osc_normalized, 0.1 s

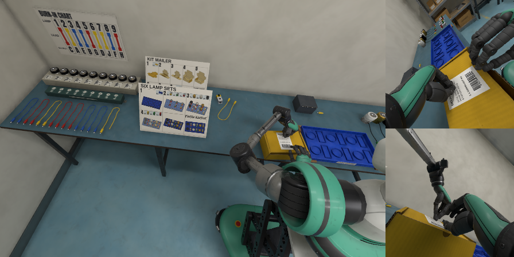R 382 -6 908, 92 6 -39, 40 -8 91, 14, tips 15 32 124, 21 61 125, 4 62 126, -13 62 122, -28 64 109. L 487 3 891, 0 -1 -100, -11 99 -1, 0, tips 14 -46 123, 22 -50 125, 5 -49 125, -12 -51 122, -28 -53 109. Base. Camera -142 527 1746, 58 2 -82, 10 -99 5

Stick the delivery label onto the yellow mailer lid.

[-0.012, 0.000, 0.004, 0.000, 0.000, 0.000, 0.70, 0.000, 0.000, 0.000, 0.000, 0.000, 0.000, 0.000, 0.000, 0.000, 0.000, 0.000, 0.000, 0.000, 0.000, 0.000, 0.000, 0.000, 0.000, 0.000, 0.000, 0.000, 1.00, 0.000, 0.000, 0.000, 0.000, 0.000, 0.000, 0.000, 0.000, 0.000, 0.000, 0.000, 0.000, 0.000, 0.000, 0.000, 0.000, 0.000, 0.000]
